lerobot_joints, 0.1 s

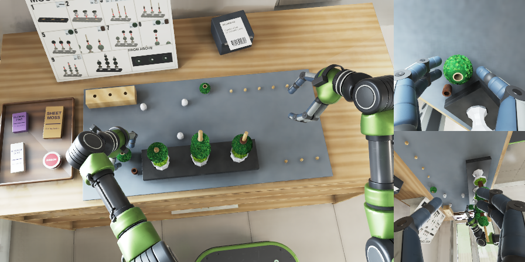R joints -2 8 110 19 -72 -160, 570 -99 242, 4 50 -87, -100 8 0, 56, tips 0 -37 146, 12 36 147, -12 36 147. L joints 28 14 72 39 -76 100, 544 393 37, 0 0 -100, 71 -70 0, 56, tips 0 37 145, 12 -36 147, -12 -36 146. Torso joints 716. Camera 230 193 1082, 33 -3 -94, -11 -99 -1
{"right_j1.pos": -2.2, "right_j2.pos": 7.6, "right_j3.pos": 109.9, "right_j4.pos": 18.5, "right_j5.pos": -72.4, "right_j6.pos": -160.2, "right_grip.pos": 44, "right_thumb_x.pos": 0.0, "right_thumb_y.pos": -37.3, "right_thumb_z.pos": 145.8, "right_index_x.pos": 11.5, "right_index_y.pos": 35.5, "right_index_z.pos": 146.5, "right_middle_x.pos": -11.5, "right_middle_y.pos": 35.8, "right_middle_z.pos": 146.6, "left_j1.pos": 28.3, "left_j2.pos": 14.3, "left_j3.pos": 71.6, "left_j4.pos": 39.3, "left_j5.pos": -76.0, "left_j6.pos": 100.5, "left_grip.pos": 44, "left_thumb_x.pos": 0.0, "left_thumb_y.pos": 36.7, "left_thumb_z.pos": 145.4, "left_index_x.pos": 11.5, "left_index_y.pos": -36.0, "left_index_z.pos": 146.7, "left_middle_x.pos": -11.5, "left_middle_y.pos": -36.0, "left_middle_z.pos": 146.4, "t1.pos": 715.9}

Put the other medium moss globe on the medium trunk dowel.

{"right_j1.pos": -2.2, "right_j2.pos": 7.6, "right_j3.pos": 110.0, "right_j4.pos": 18.5, "right_j5.pos": -72.4, "right_j6.pos": -160.2, "right_grip.pos": 45, "right_thumb_x.pos": 0.0, "right_thumb_y.pos": -37.6, "right_thumb_z.pos": 145.8, "right_index_x.pos": 11.5, "right_index_y.pos": 35.9, "right_index_z.pos": 146.6, "right_middle_x.pos": -11.5, "right_middle_y.pos": 36.1, "right_middle_z.pos": 146.7, "left_j1.pos": 28.3, "left_j2.pos": 14.2, "left_j3.pos": 71.7, "left_j4.pos": 39.3, "left_j5.pos": -76.0, "left_j6.pos": 100.5, "left_grip.pos": 37, "left_thumb_x.pos": 0.0, "left_thumb_y.pos": 31.7, "left_thumb_z.pos": 145.4, "left_index_x.pos": 11.5, "left_index_y.pos": -31.9, "left_index_z.pos": 146.7, "left_middle_x.pos": -11.5, "left_middle_y.pos": -31.8, "left_middle_z.pos": 146.4, "t1.pos": 715.9}
